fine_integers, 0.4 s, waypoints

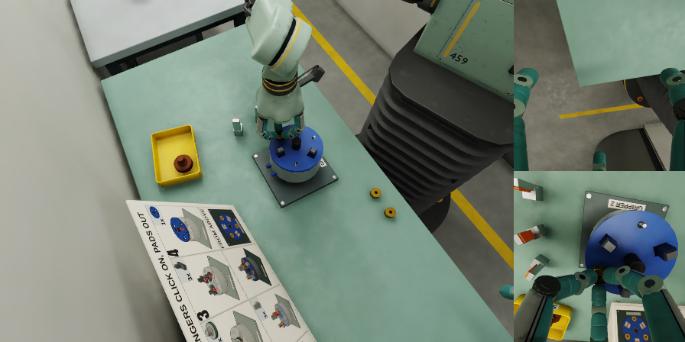R 459 -234 137, 0 0 -100, 66 75 0, 9, tips 0 -11 145, 12 6 146, -12 6 146. L 487 304 217, 0 0 -100, 0 -100 0, 142, tips 0 82 147, 71 -41 147, -71 -41 147. Base. Camera 731 3 689, -28 -34 -90, -68 73 -6
45857,-23366,13656,11099,29346,37,920,0,-1121,14549,1195,636,14608,-1156,606,14618,48660,30387,21727,-31408,-15,27,14210,0,8201,14657,7110,-4104,14653,-7109,-4104,14653,0,0,0

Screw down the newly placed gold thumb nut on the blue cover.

45750,-23464,13755,-779,31391,42,2526,0,-1993,14631,1818,1053,14639,-1839,1094,14652,48667,30388,21726,-31405,-16,37,14210,0,8202,14656,7110,-4104,14653,-7109,-4104,14653,6,8,0
